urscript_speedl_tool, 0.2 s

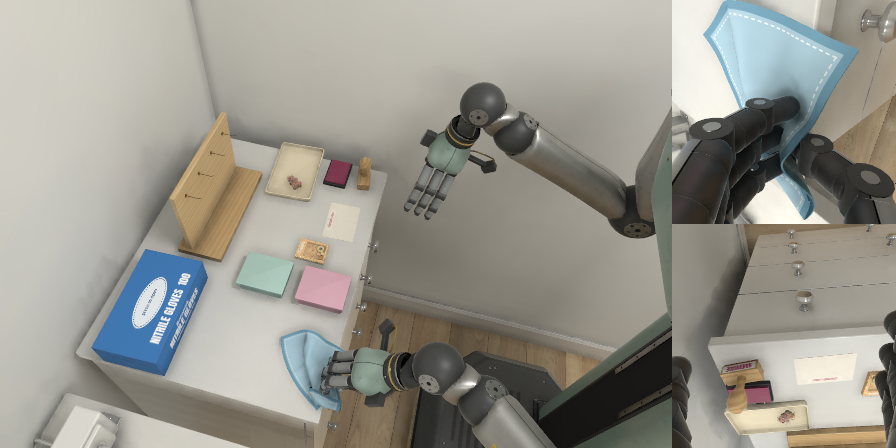R 218 787 683, -24 97 7, -26 0 -97, 126, tips 0 -75 145, 23 74 147, 0 74 147, -23 74 147. L 27 891 296, -66 74 17, 71 68 -18, 0, tips 0 9 146, 23 1 146, 0 -7 149, -23 -2 147. Camera 1714, 3 81 59, 100 -4 0

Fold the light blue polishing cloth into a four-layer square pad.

speedl(in_tool([-0.001, 0.002, 0.000, 0.00, 0.00, 0.00]), a=5) # right
rq_move(0) # right
set_thumb([0.000, 0.000, 0.000]) # right
set_index([0.000, 0.000, 0.000]) # right
set_middle([0.000, 0.000, 0.000]) # right
set_ring([0.000, 0.000, 0.000]) # right
speedl(in_tool([0.011, -0.112, -0.034, -0.46, 0.01, 0.00]), a=5) # left
rq_move(255) # left
set_thumb([0.000, 0.000, 0.000]) # left
set_index([0.000, 0.000, 0.000]) # left
set_middle([0.000, 0.000, 0.000]) # left
set_ring([0.000, 0.000, 0.000]) # left
